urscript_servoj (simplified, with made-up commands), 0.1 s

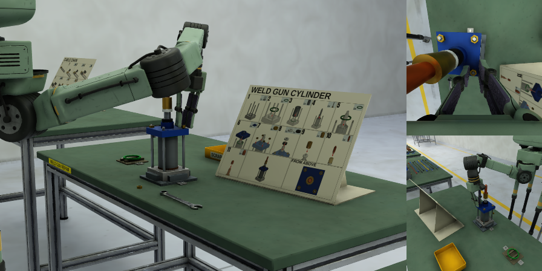R joints 49 105 -76 96 -64 101 -39, 701 36 173, -10 11 -99, 99 3 -10, 19. Torso joints 570. Base. Camera -196 -1355 408, 56 81 -17, 82 -57 0
servoj([0.8579, 1.8378, -1.3252, 1.6752, -1.1232, 1.7606, -0.6847])
rq_move(215)
set_torso([0.570])
set_base([0.000, 0.000, 0.0000])

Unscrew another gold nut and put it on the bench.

servoj([0.8698, 1.9116, -1.3900, 1.6691, -1.0670, 1.6959, -0.1840])
set_base([0.000, 0.000, -0.0003])
